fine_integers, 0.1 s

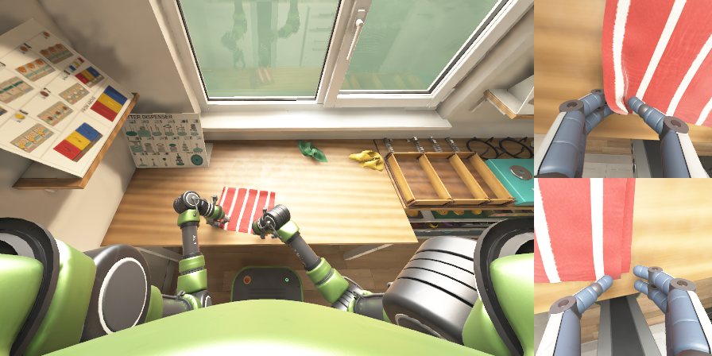R 316 -3 801, 1 -17 -99, -1 -99 17, 28, tips 0 -23 145, 12 22 146, -12 22 147. L 371 224 808, 0 0 -100, -1 -100 0, 13, tips 0 15 145, 12 -14 146, -12 -15 147. Base. Head 0 58. Camera 100 1 1640, 53 0 -85, 0 -100 0
31563,-334,80148,29694,-138,90,2825,0,-2290,14519,1152,2244,14627,-1152,2246,14669,37061,22431,80759,31381,-122,-13,1258,0,1532,14543,1152,-1388,14644,-1152,-1484,14698,0,0,0,-13,10129

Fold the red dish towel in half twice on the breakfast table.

31535,-705,79908,29652,-146,66,2989,0,-2401,14579,1152,2280,14637,-1151,2322,14609,37070,22418,80753,31378,-124,-27,1188,0,1537,14566,1151,-1416,14627,-1151,-1451,14647,-3,-4,-3,-11,10128
